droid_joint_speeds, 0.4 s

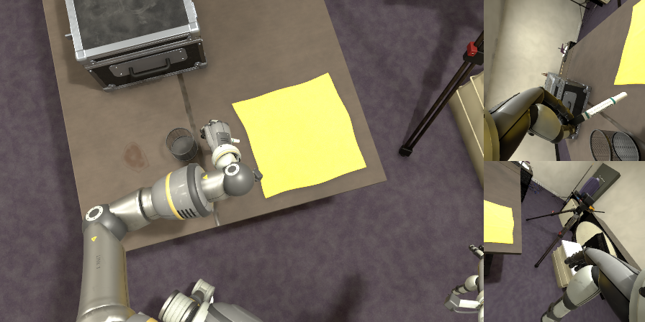R joints 110 75 -86 119 -120 64 -130, 631 -305 335, 0 0 -100, 100 0 0, 81, tips 13 -10 103, 18 89 104, 3 89 105, -11 90 102, -24 88 86. L joints 57 42 -43 110 -7 -107 49, 637 325 226, -7 54 -84, -88 -43 -21, 6, tips 12 -27 104, 19 -44 106, 5 -46 105, -9 -36 47, -18 -35 43. Torso joints 163. Camera 451 115 1181, 17 11 -98, 50 -87 -1

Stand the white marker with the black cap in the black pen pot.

[0.00, 0.00, 0.00, 0.00, 0.00, 0.00, 0.00, 0.00, 0.000, 0.000, 0.000, 0.000, 0.000, 0.000, 0.000, 0.000, 0.000, 0.000, 0.000, 0.000, 0.000, 0.000, 0.000, -0.06, 0.40, -0.06, 0.16, 0.13, 0.27, -0.45, 1.00, 0.000, 0.000, 0.000, 0.000, 0.000, 0.000, 0.000, 0.000, 0.000, 0.000, 0.000, 0.000, 0.000, 0.000, 0.000, 0.000]
